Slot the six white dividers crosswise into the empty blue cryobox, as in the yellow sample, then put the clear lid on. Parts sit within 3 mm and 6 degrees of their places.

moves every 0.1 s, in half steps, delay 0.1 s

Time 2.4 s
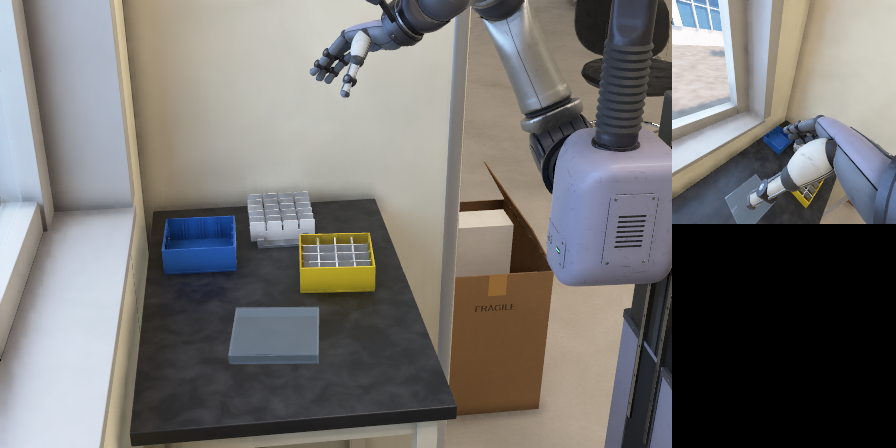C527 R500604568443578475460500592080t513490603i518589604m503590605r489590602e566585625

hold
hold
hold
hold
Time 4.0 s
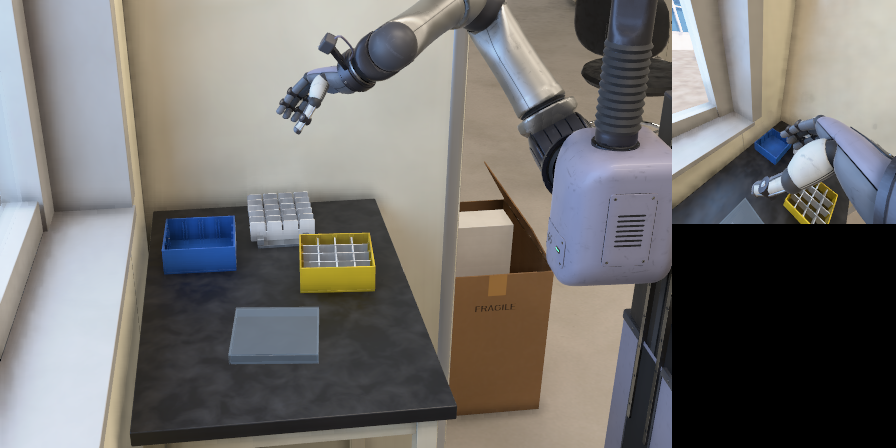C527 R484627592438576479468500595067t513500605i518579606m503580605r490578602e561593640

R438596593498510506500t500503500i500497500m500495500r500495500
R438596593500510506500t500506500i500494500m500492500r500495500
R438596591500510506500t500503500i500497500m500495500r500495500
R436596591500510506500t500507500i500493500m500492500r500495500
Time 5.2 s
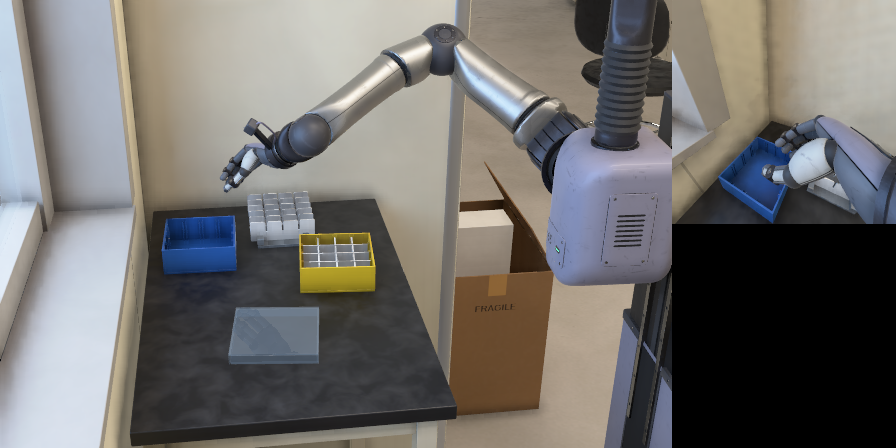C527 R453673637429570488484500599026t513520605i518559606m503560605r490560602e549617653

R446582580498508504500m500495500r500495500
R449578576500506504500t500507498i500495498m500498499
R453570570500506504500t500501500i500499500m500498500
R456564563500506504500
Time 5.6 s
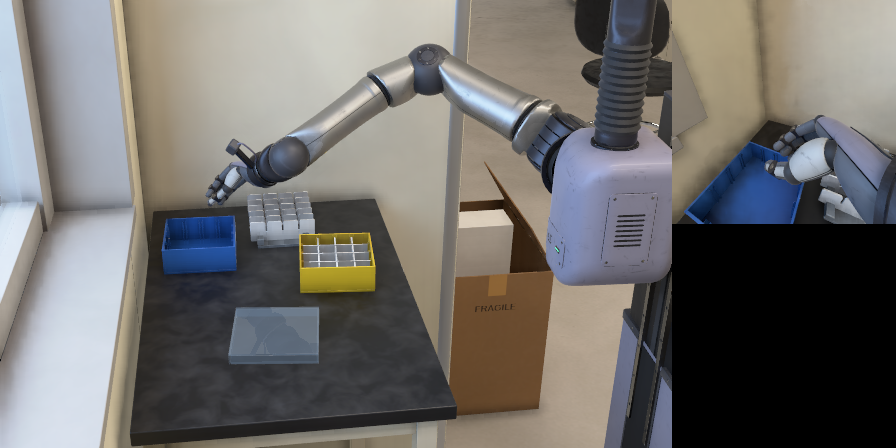C527 R444687650428568491488500599014t513527604i517552605m504555605r490555602e544625652

R464554553
R471544542t500499500
R482526525500502502500
R491512513
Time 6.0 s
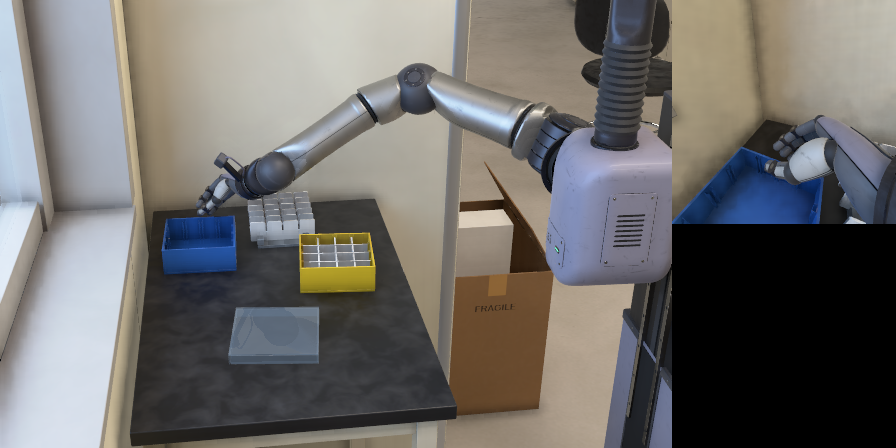C527 R438696658427568492490500599016t513525605i518554606m504554605r490554602e539633649

hold
hold
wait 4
R504496496
R504494496
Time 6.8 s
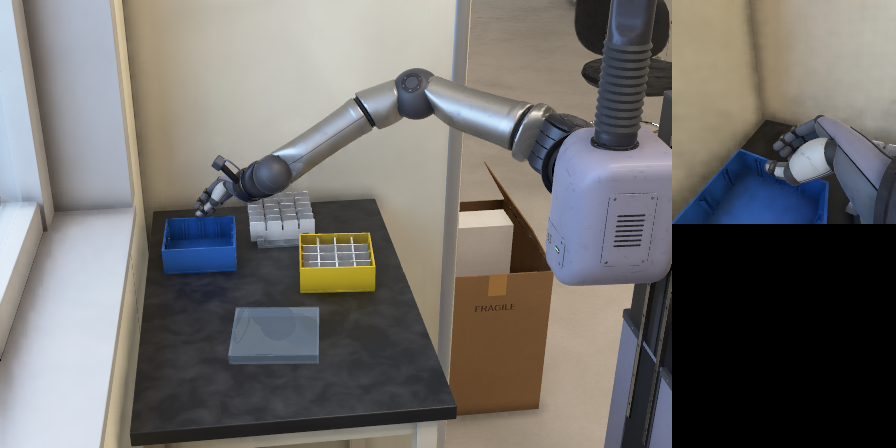C527 R437697660426567493491500600016t513525605i518554606m504554605r490554602e538635648

hold
hold
hold
R496510498
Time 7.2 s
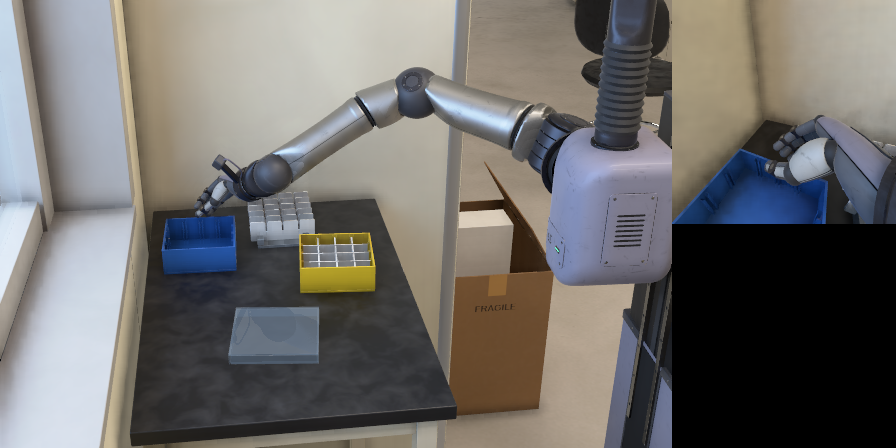C527 R437696659426567493491500600016t513525605i518554606m504554605r490554602e538635648

R490520499
R484526497
R484526497500500502500
R486524497
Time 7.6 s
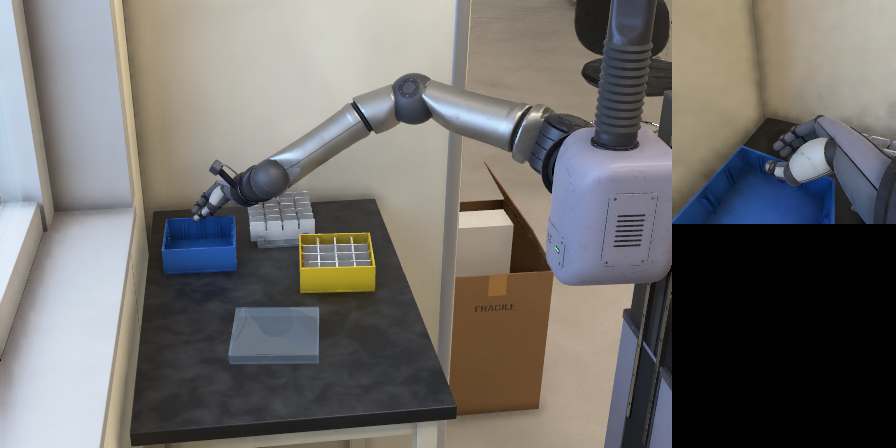C527 R435699659426567493491500600016t513525605i518554606m504554605r490554602e537637647

R488520497
R492512499
hold
hold
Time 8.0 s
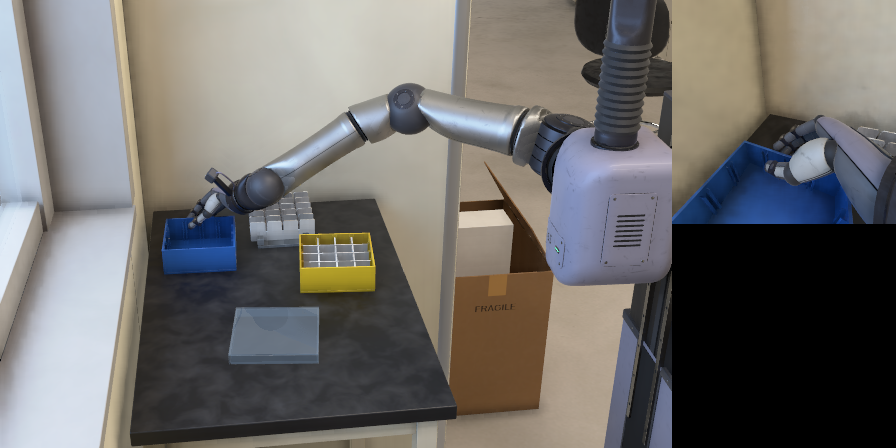C527 R433703659426567493491500600016t513525605i518554606m504554605r490554602e535641644

Rt500505500i500494500m500496500r500496500
R502498498t500506500i500493500m500495500r500495500
Ri500493500m500495500r500495500
Rt500505500i500492499m500495500r500495500
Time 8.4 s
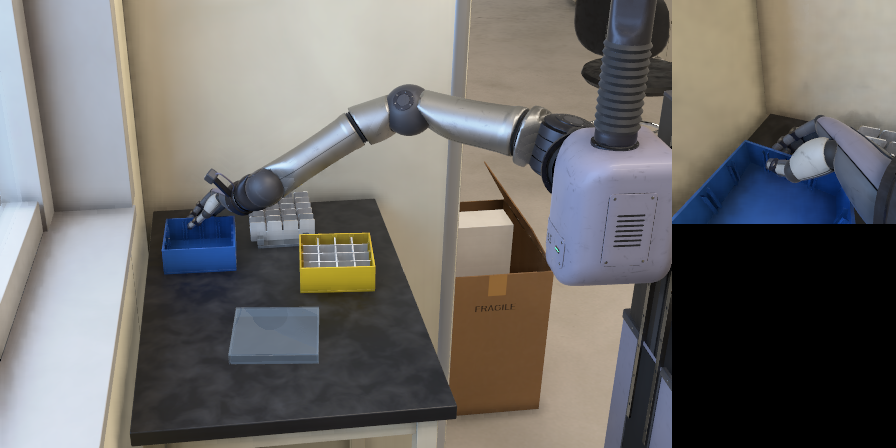C527 R433703659426567493491500600007t513529605i518548606m504550605r490551602e535641644

Rt500505500m500495500r500495500
Rt500505500i500497499m500495500r500495500
Rt500502499i500498499m500499499r500493500
Rt501513495i499491497m500498498r500493500
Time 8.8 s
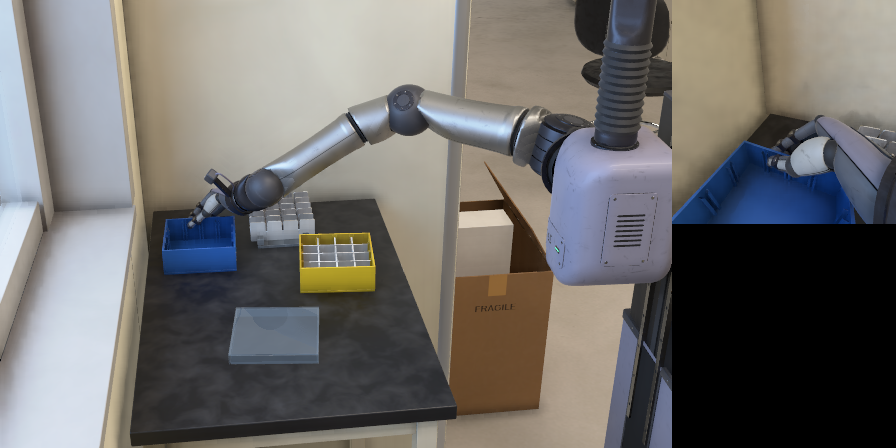C527 R433703659426567493491500600000t513532605i518545606m503545606r490545603e535641644

Rt502523489i499485494m500495497r500496498
Rt504531483i498481491m500493496r501494497
Rr501493497
Ri501481491m501493497r501494497
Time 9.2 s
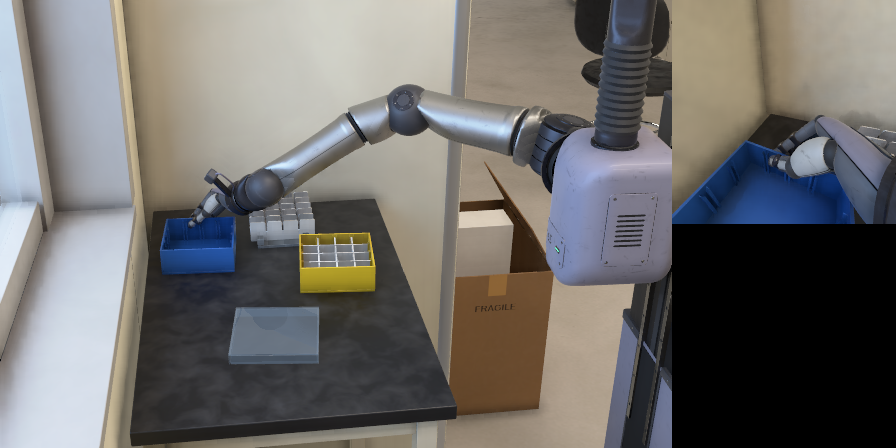C527 R433703659426567493490500600000t512534604i516543606m503544604r489543603e535641644

Rm501494497
Rr502494497
R501496492500492500500r502495498
R501496486500484500500
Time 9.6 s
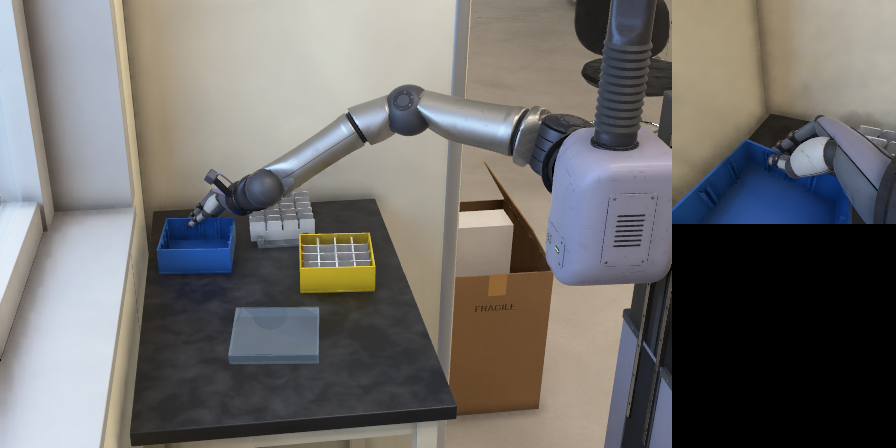C527 R433703659426567493490500600000t513533604i518543606m504543604r489542602e535641644

R500496478500472500500
R500496472500462500500
R502496468500456500500e520496533
R501496464500452500500
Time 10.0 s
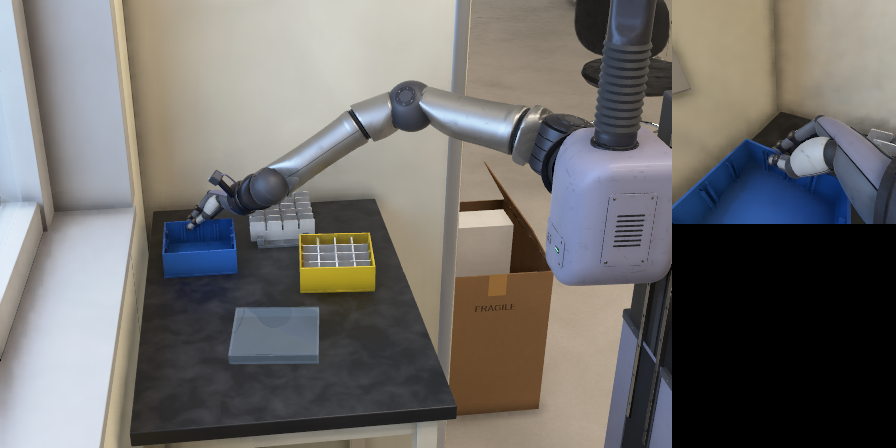C527 R432703656428567482476500597000t514534604i518543606m503543604r490542603e536640646

R503496460500452500500
R503496458500450500500
R503496456500450500500
R505496454500450500500
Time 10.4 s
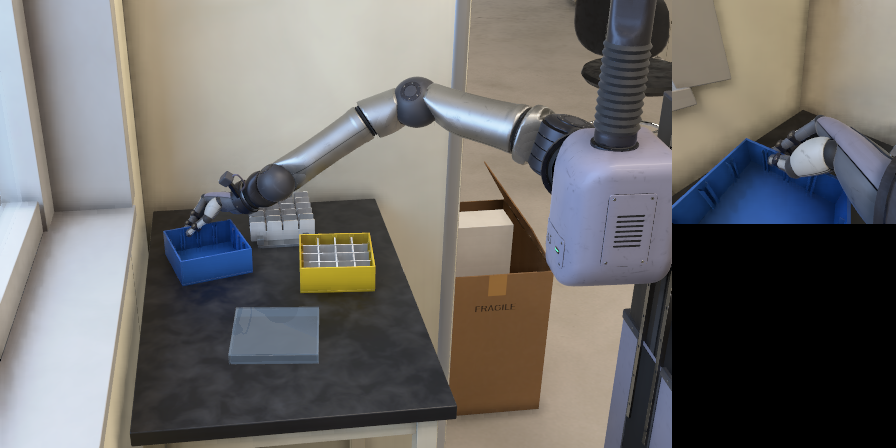C527 R433703649435567464451500587000t514534604i518543606m503543604r490542603e539640650

R505496454498450500500
R507496453498450500500
R509498451500450500500t502529484
R510498449500450500500
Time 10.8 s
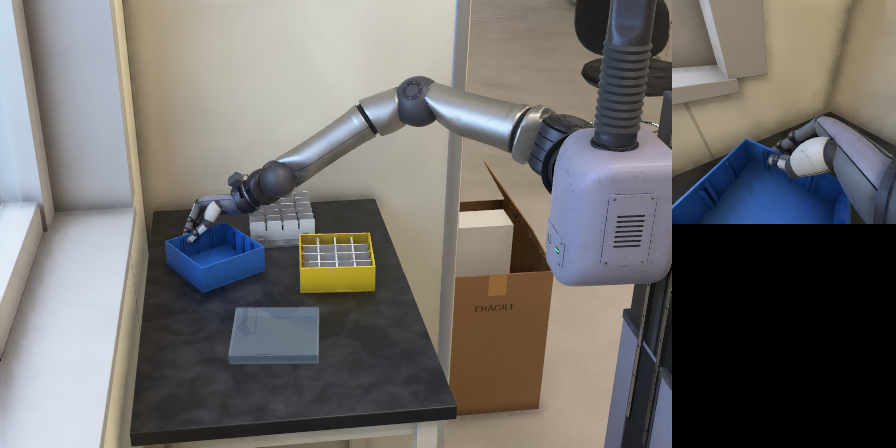C527 R433703641447567448430500571000t514534604i518543606m503543604r490542603e540640651

R512498447500450500500
R512496447500450500500
R512496447500450500500
R514496447500450500500
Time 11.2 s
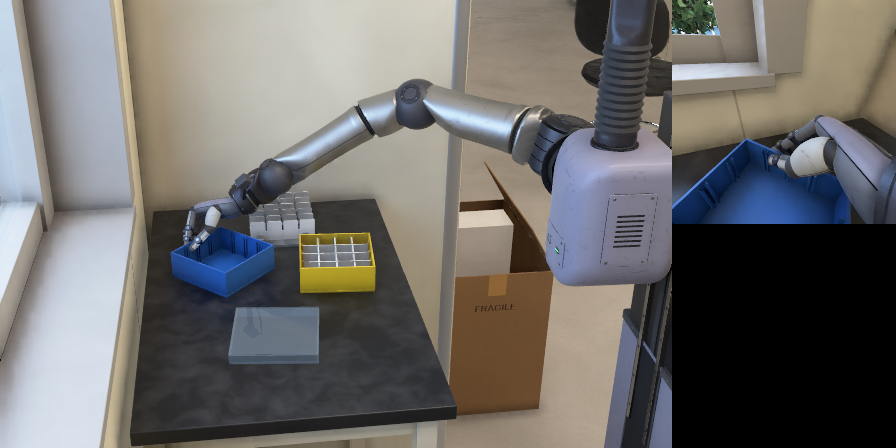C527 R435703633463567435413500550000t514534604i518543606m503543604r490542603e539641650

R516498445500450500500
R520498444500452500500
R522498442500452500500
R524496442500452500500
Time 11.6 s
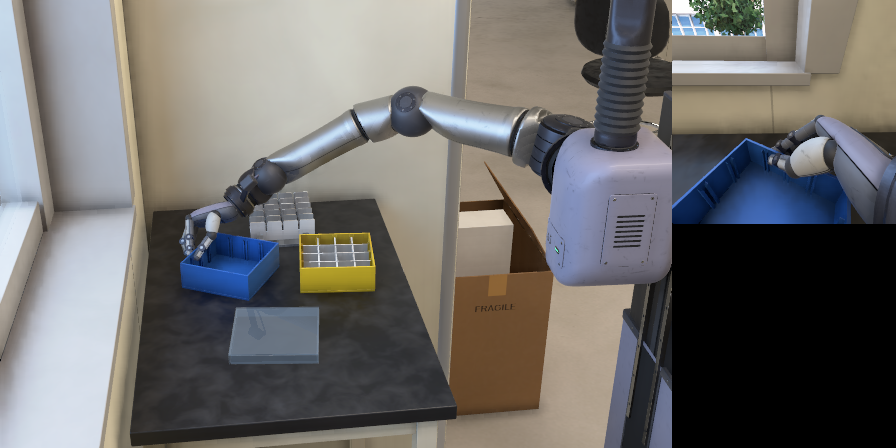C527 R438703624481567428403500525000t513534604i518543606m503543604r490542603e537643648

R524498446500452500500
R523498450500456500500r501494497
R519498461500466500500
R514498469500474500500
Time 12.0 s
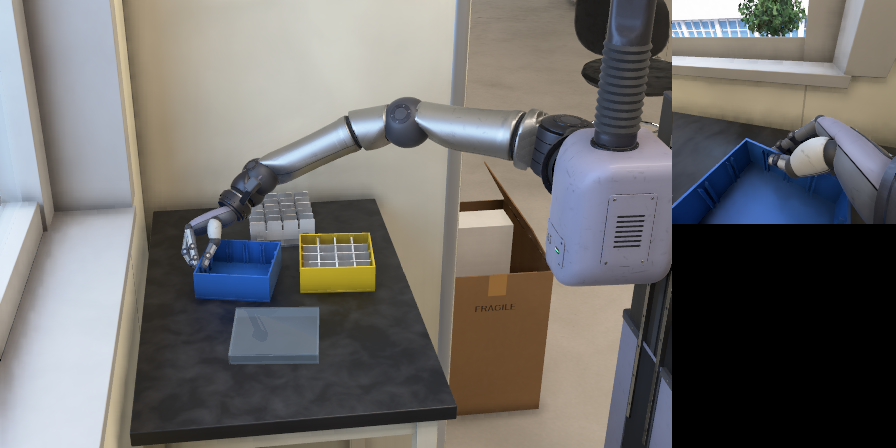C527 R442703616500567426400500500000t514534604i518543606m503543604r490542603e534647643

hold
R505498490
Rm500495498
hold
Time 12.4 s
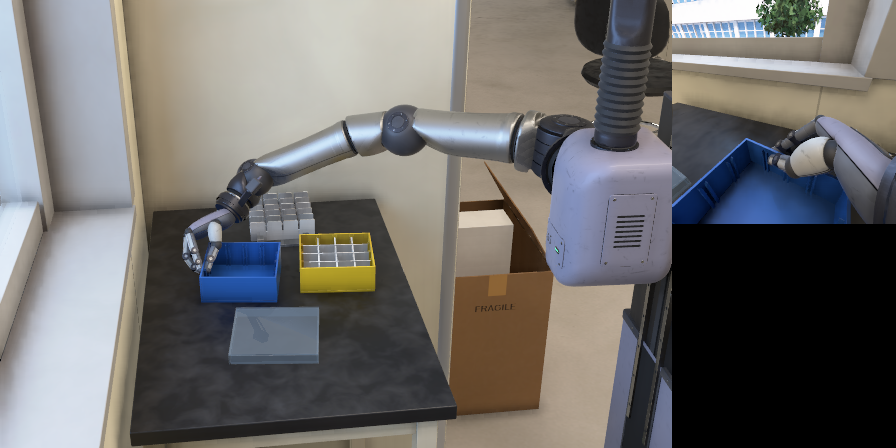C527 R443703613506567426400500491000t514534604i518543606m503543604r490542603e533649640

hold
Rt500515494i499490496m501498499r500497498
Rt501500500i500499500m501500500r500499500
Rt500499500i500502500m500502500r500502500
Rt500498500i500505501m500503500r500503500
Rt500497499i500505500m500504500r500504500
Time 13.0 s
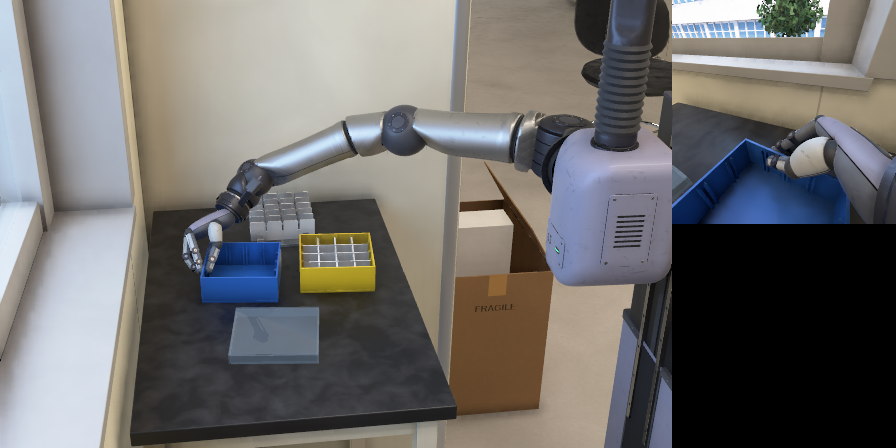C527 R443703613506567426400500491001t514531605i518544606m504544604r490543603e533649640

Rt499493499i500511499m500508500r501509500
Ri500513499r500507499
Rt499496500i500510499m500505501r500507500
R502496498i500503499
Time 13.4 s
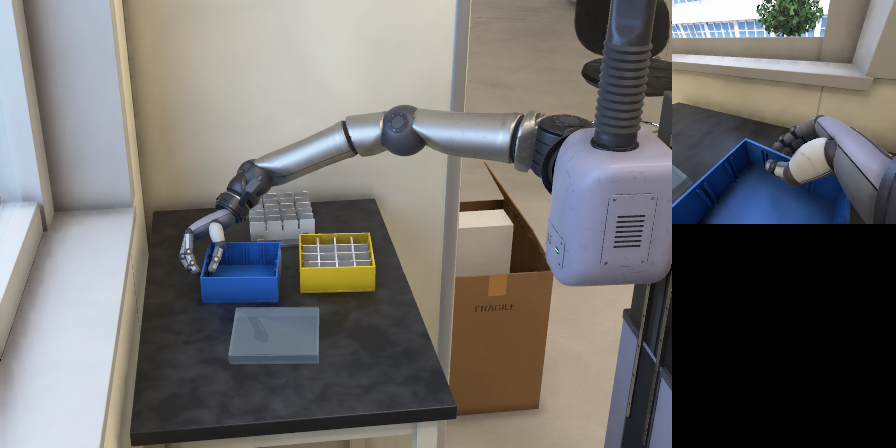C527 R443703613506567426400500491015t513525604i518554606m503552604r490551602e533649640

Ri500498500
R502486500t500501500
R502470504
R501446510
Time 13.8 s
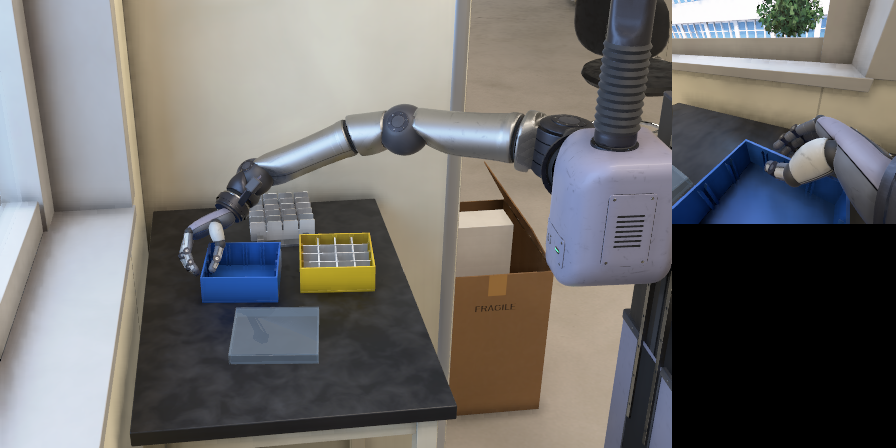C527 R443702613506567426400500491016t513525604i518554605m504553605r490554603e533649640

R501426516
R501408512
R504396502
R520390493
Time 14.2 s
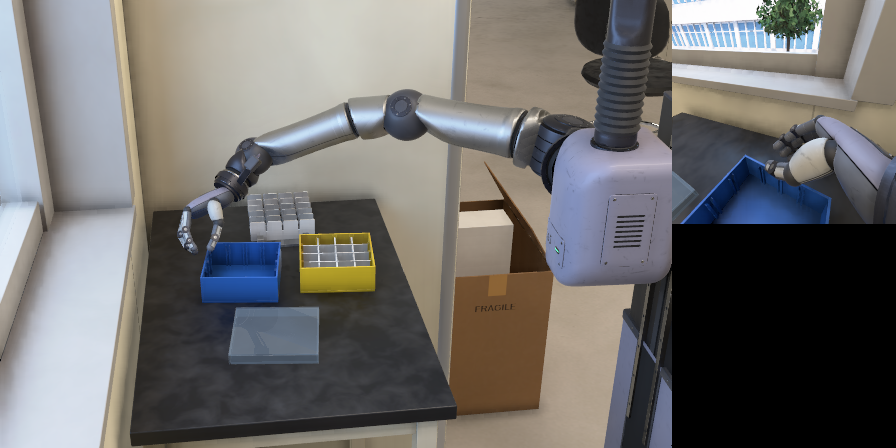C527 R443691615506567426400500491015t513525604i518554605m504553605r490554603e534643642

R543394489
R566400493
R580410498
R578424502
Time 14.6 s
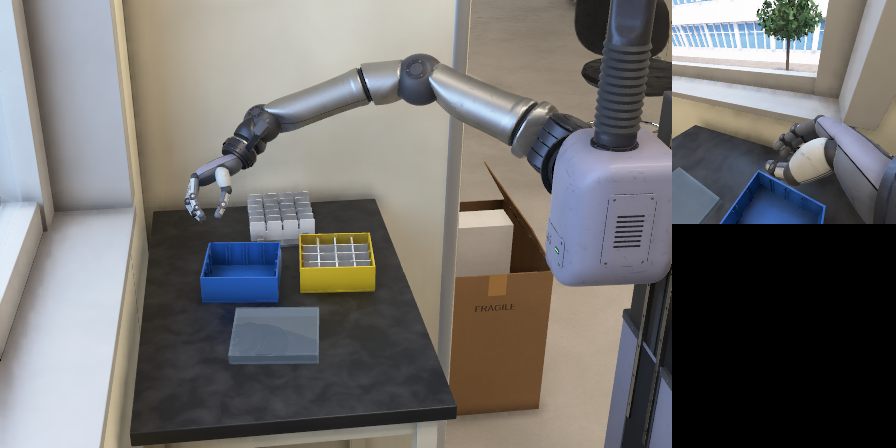C527 R449675614506567426400500492015t513525604i518553605m504553605r490554603e540628648

R562442502
R542460501
R524478498
R512490499
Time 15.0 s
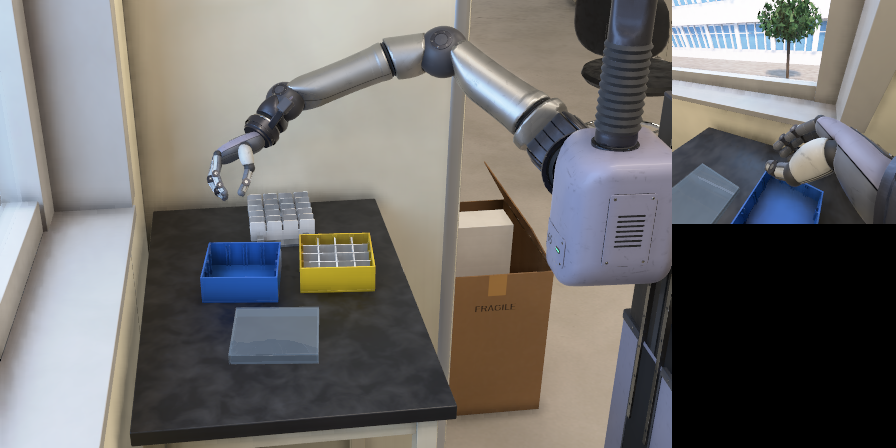C527 R458667615506567426400499492015t513525604i518553605m504553605r490554603e550618654

hold
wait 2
Rt500499500i500502500m500501500
Rt499491502i500511502m500506501r500497498
Rt499479502i501523502m500518502r501484486
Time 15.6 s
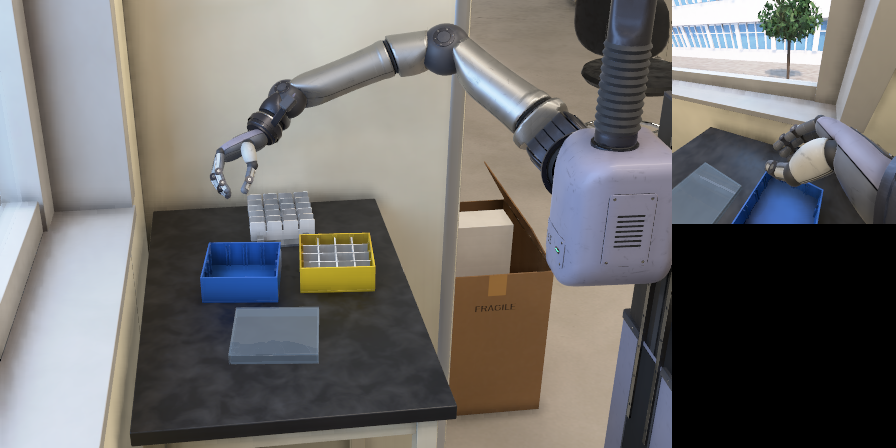C527 R459666615506567426400500491017t513525604i518555606m504554605r490554602e551617655

Rt500472501i501527500m501526502r502479470
Rt501473497i502524497m502528499r502483462
Rt501482497i501515497m502521498r501496470
Rr500501482
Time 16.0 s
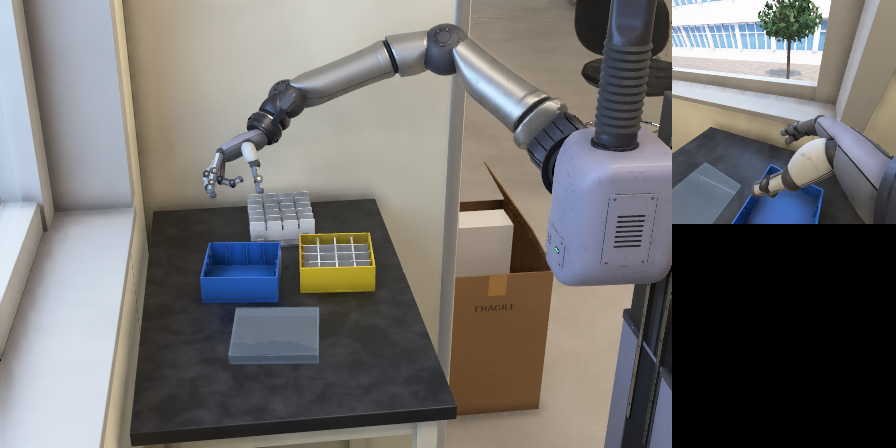C527 R459666615506567426400500491075t513496605i520585606m505582607r492532568e551617655

Rt500496499
hold
R502498498500500498500
R506498496500498496500r500500499
R513498491499496492500
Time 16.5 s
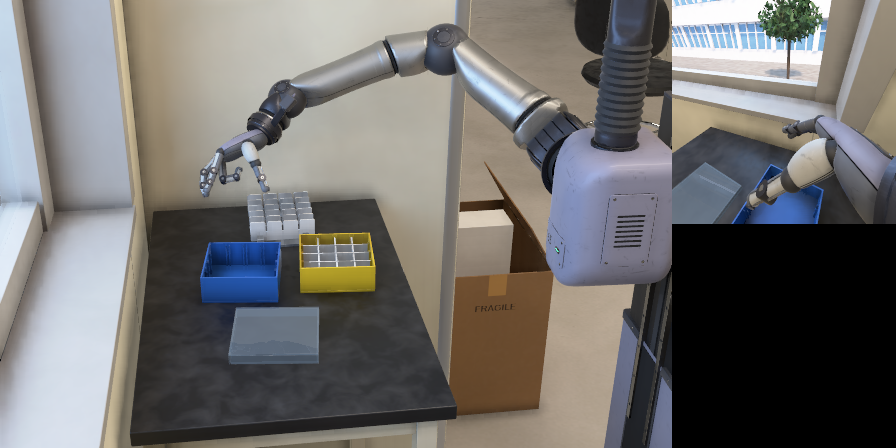C527 R459666615506567426400500491080t513490603i520587605m506590606r492534556e551617655

R523498484499494486500e504498504
R535498480499492480500e509500509
R545498479500492472500e511502513
R553498478504492466500e513504515
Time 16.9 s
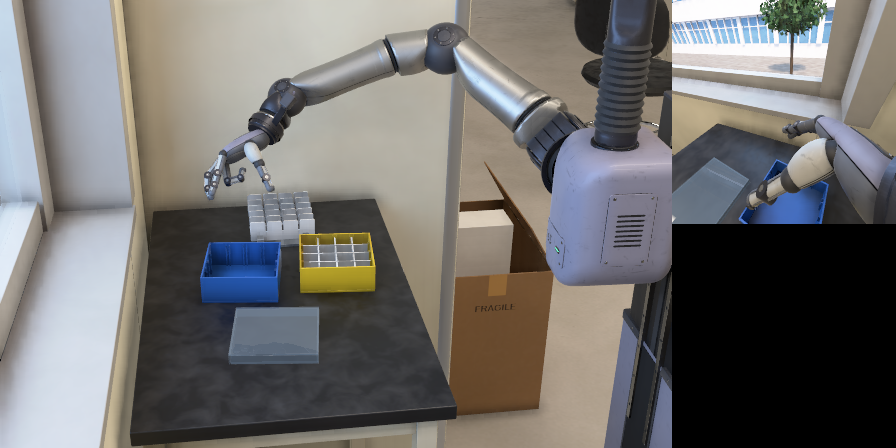C527 R462666613513566426401506489080t513490603i520587605m506590606r492534555e551617655

R559498482509494461500e515504517
R563500489517498457500e517504519
R564500499525506454500e519502519
R559500514533514454500e522504521
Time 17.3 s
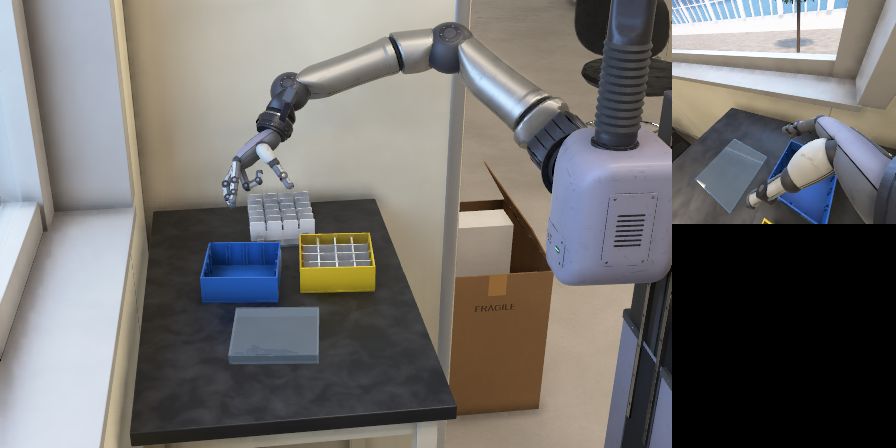C527 R471666611528564429405526486080t513489603i520587605m506590606r492534555e553617658

R552496528539526457500e522504521
R541494545548538465500e524506522
R528486560552550474500e526506522
R513476573557562484500e526508522
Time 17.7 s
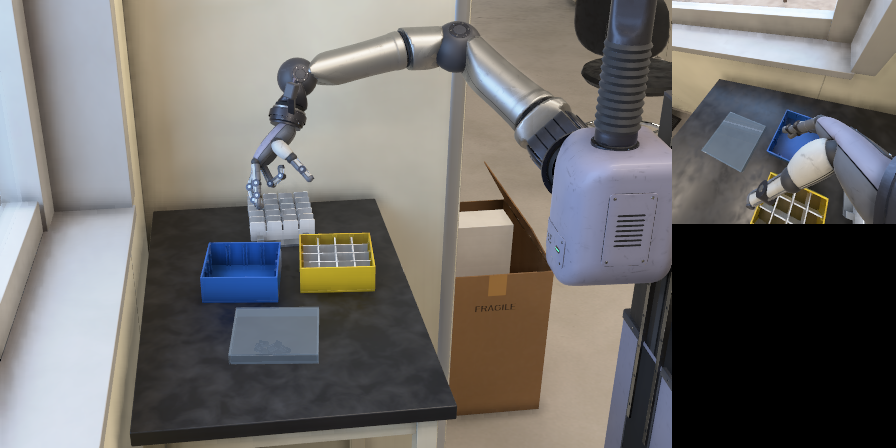C527 R480666614537569438413549503080t513489603i520587605m506590606r492534555e557618661

R502462586556574496500e524508520
R491448595555582510500e524508520
R483432601550588525500e525508520
R481418604543592535500e523508518
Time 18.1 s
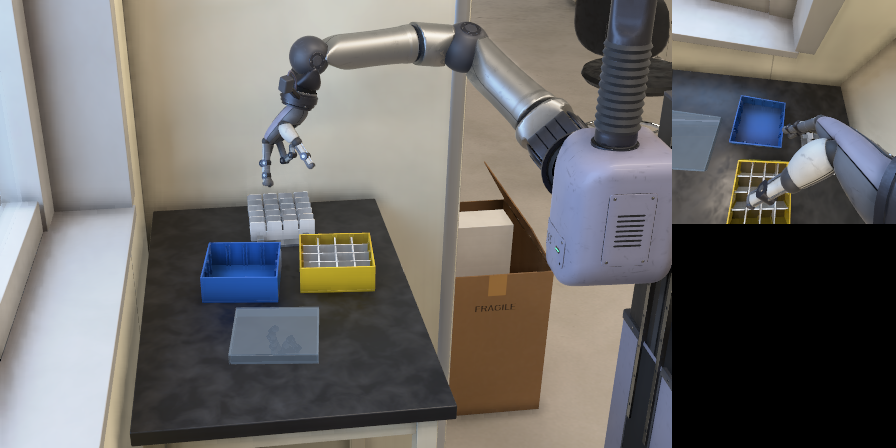C527 R481662627521584450425547547080t513489603i520587605m506590606r492534555e561619665

R483408601535590544500e523508518
R487402595530586550500e521508517
R492400585524578552500e519504513
R499406574518570553500e515506511
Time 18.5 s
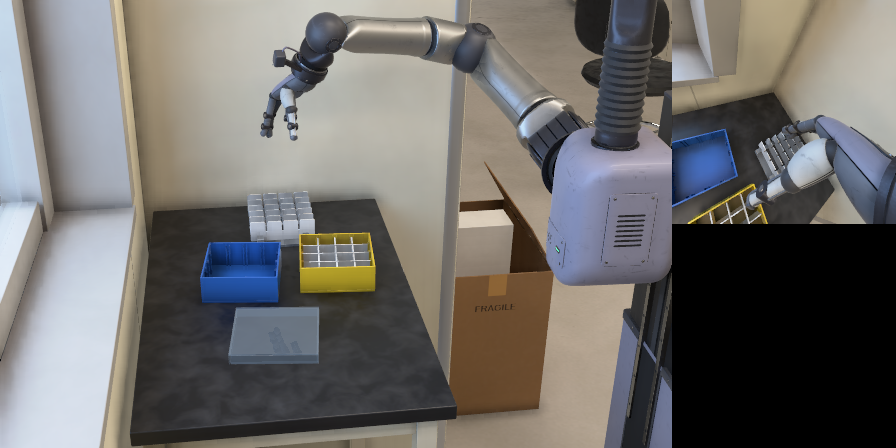C527 R477649644482593468451520585080t513489603i520587605m506590606r492534555e565620668

R502416562513558547500e515506509
R505430548509546539500e511506507
R506448534506532530500
R505468518
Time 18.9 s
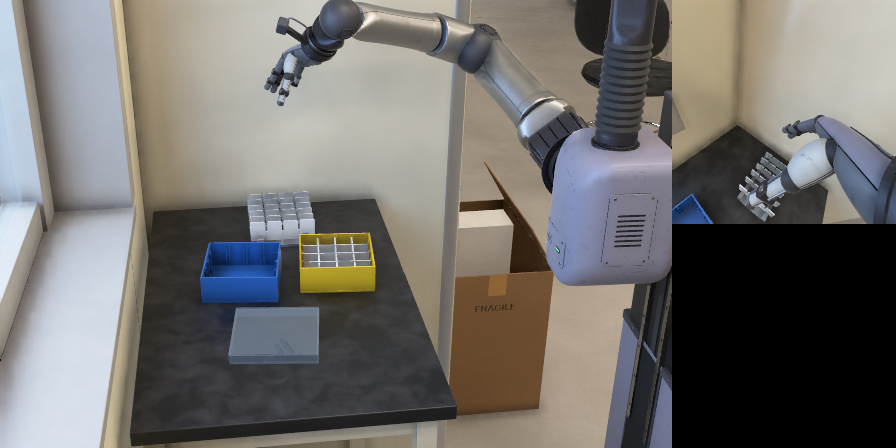C527 R475636656451586487480503598080t513489603i520587605m506590606r492534555e567621669

R503484508
hold
hold
hold
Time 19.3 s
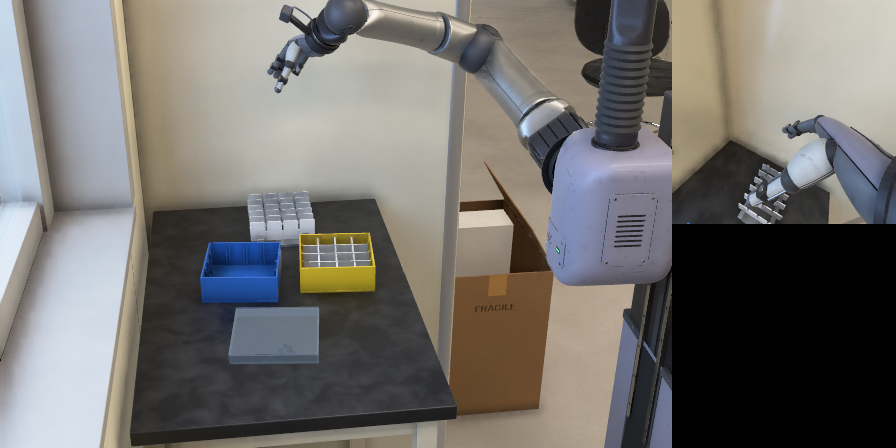C527 R476631659443582493488500599080t513489603i520587605m506590606r492534555e568621670

hold
hold
hold
R502500496
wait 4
R500506498e498508500
R500518498e498522500
R500534498e498538500
R502550498e500552502
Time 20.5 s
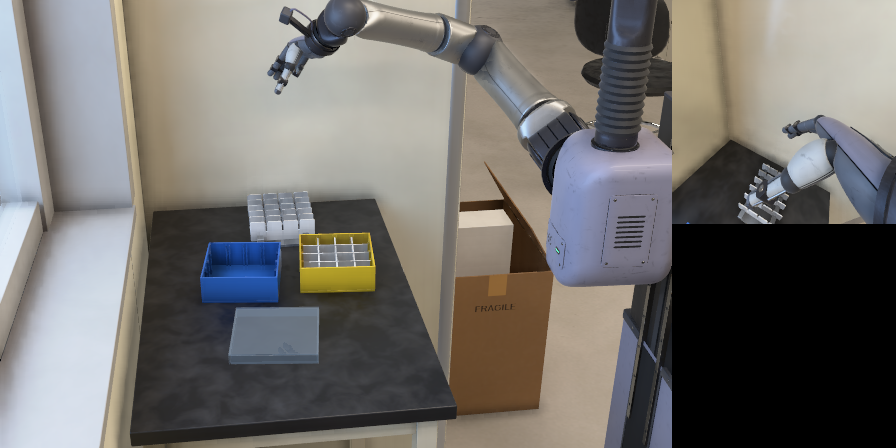C527 R476633659443582493488500599080t513489603i520587605m506590606r492534555e568622670

R502564498e502560504
R502564498e502560502
R500564498e502562502
R500560498e500560500
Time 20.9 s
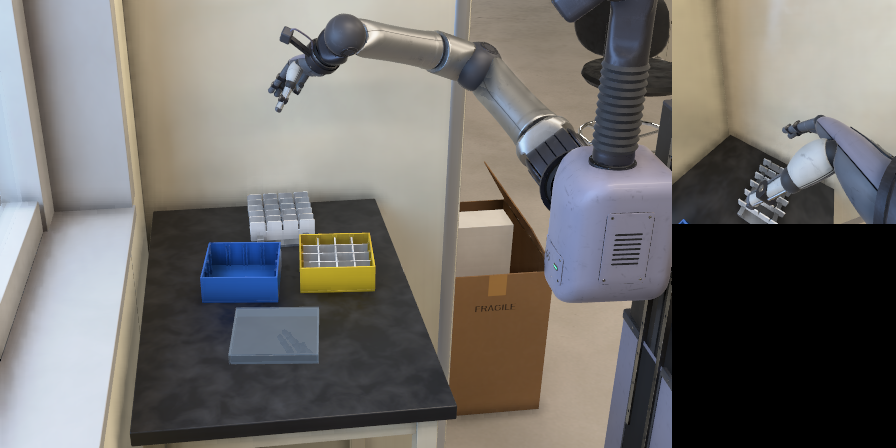C527 R476642659443582493488500599080t513489603i520587605m506590606r492534555e568631670

R500558498e500560500
R502558498e500560500
R502558498e500560500
R502556498e500560500
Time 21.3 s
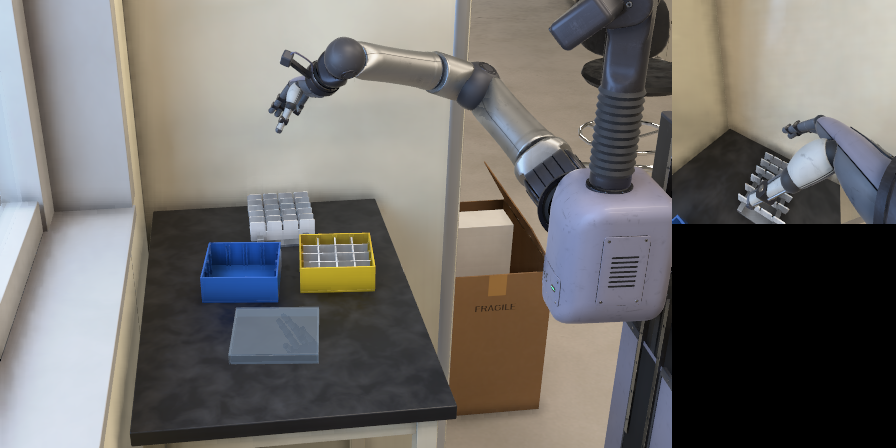C527 R475651659443582493488500599080t513489603i520587605m506590606r492534555e568640670

R502558498e500560500
R502556498e500560500
R500550498e500558498
R500538498e498548498
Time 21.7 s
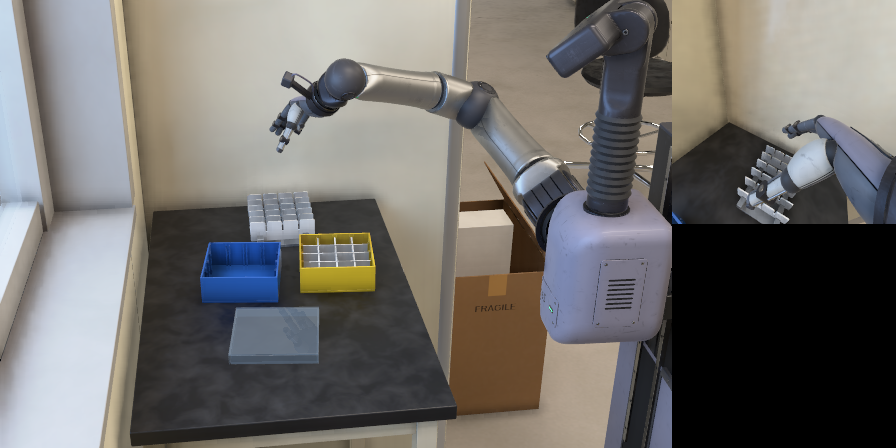C527 R476660659443582493488500599080t513489603i520587605m506590606r492534555e568650670

hold
hold
hold
hold
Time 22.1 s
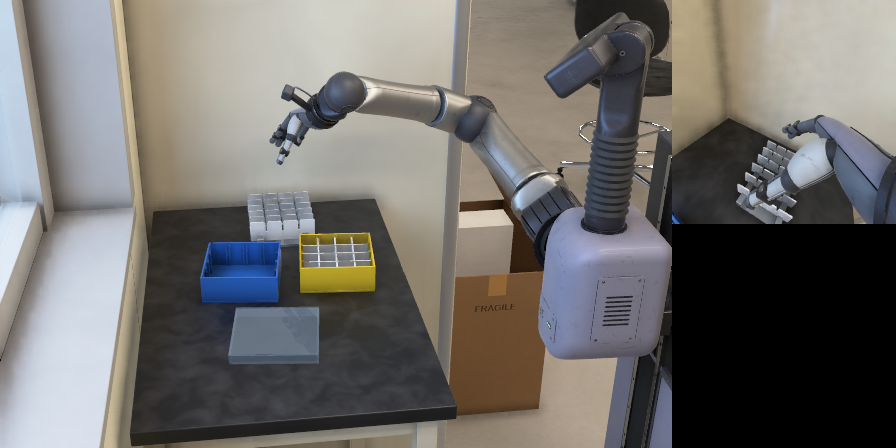C527 R475666659443582493488500599080t513489603i520587605m506590606r492534555e568655670

R502502500t500502501i500499501m500499500
R499516516t500507501i500495500m500495499
R497532538t500511501i500491500m500491499
R493556567t500512501i500488500m500488500
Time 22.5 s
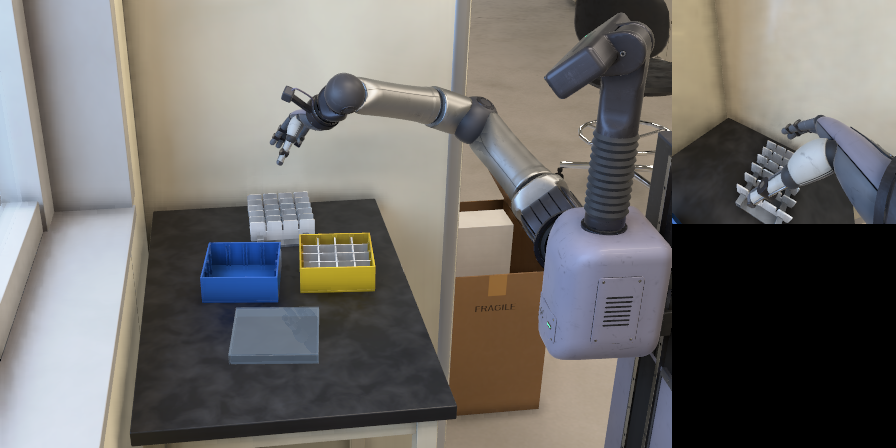C527 R475667660443582493488500599080t513492604i520584605m506587605r492534555e568656670

R490574589i500488500m500487500
R489588603t500505499i500487500m500487500
R489592605502502502500t500504498i500488500m500488500
R491592597t500508499i500488500m500488500
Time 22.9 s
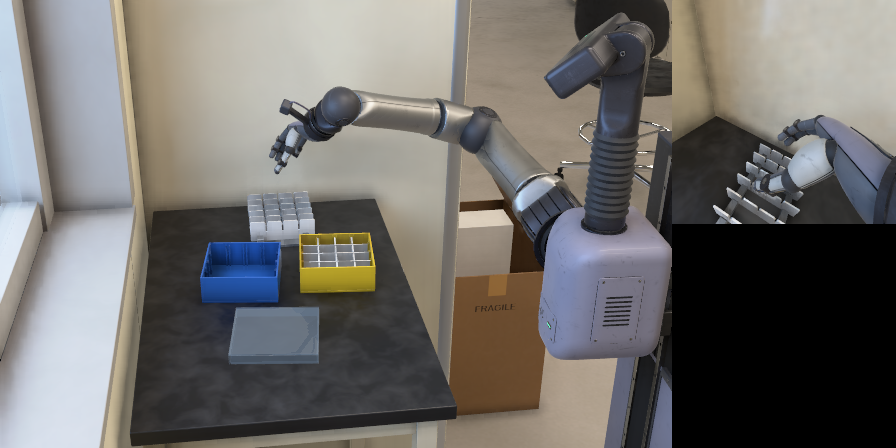C527 R474678673443582493488500599053t513504605i520568605m506571605r492534555e571662674

R494590585t500511500i500488500m500488500
R495578565t500512500i500488500m500488500
R497564546t500511500i500495500m500489500
R498540526t500511500i500495500m500495500
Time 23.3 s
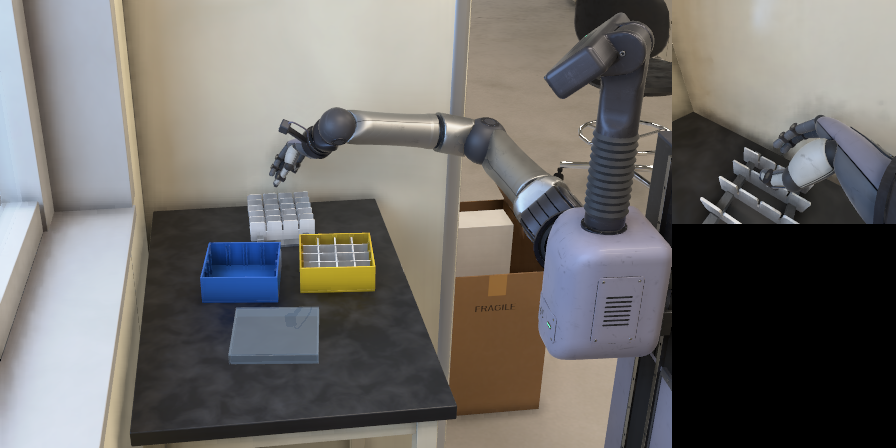C527 R472692687443582494488500599027t513516605i520554606m506557605r492534555e574669676

R501522512t500511500m500496500
Rt500505499i500494499m500497499
Rt500502500i500499500m500498500
Rt500504499i500498499m500498499
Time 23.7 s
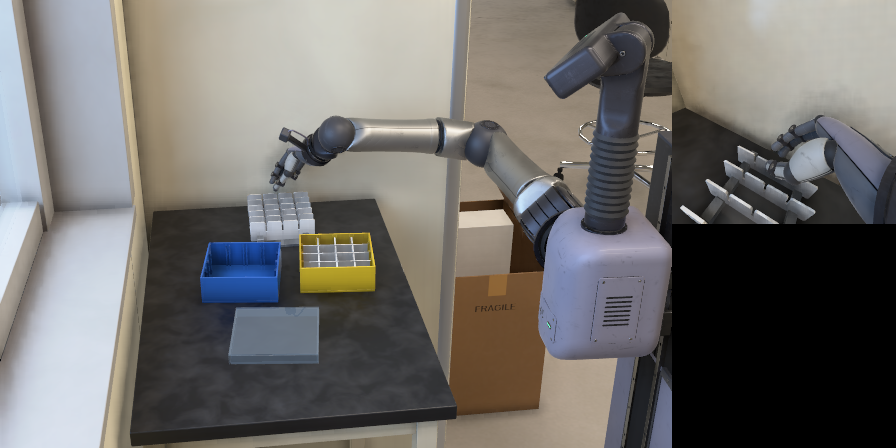C527 R472696689443582494488499599012t513526604i520549605m506551605r492534555e575670677

Rt501514496i499495498m499494498r500500498
R500500498t500502500i500500499m500499500r500501500
R494510496t500506498i500498499m500497499r500500499
R488520497498498500500t499494502i501504502m500503502r500500501
